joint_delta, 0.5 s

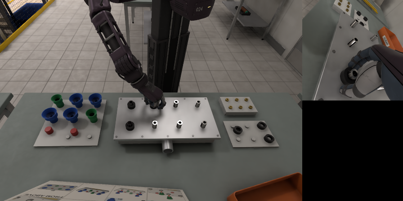R joints 44 97 -81 101 134 -29 -71, 343 -412 73, 0 0 -100, 77 64 0, 39, tips 12 13 105, 20 65 106, 5 64 105, -8 34 55, -18 33 50. Torso joints 741. Base. Camera 706 -670 583, -56 38 -74, 53 85 3

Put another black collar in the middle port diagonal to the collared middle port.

R504536571548432453607501t500500500i500501500m500501500r500500500l500500500 B500500500
